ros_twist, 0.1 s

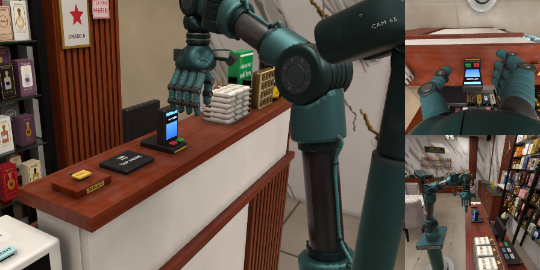R 423 -149 147, 0 0 -100, 0 100 0, 88, tips 0 -54 144, 35 52 147, 12 52 146, -12 52 147, -35 52 147. Camera -76 679 386, 47 -82 -32, -86 -51 3

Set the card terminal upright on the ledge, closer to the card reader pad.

finished: true
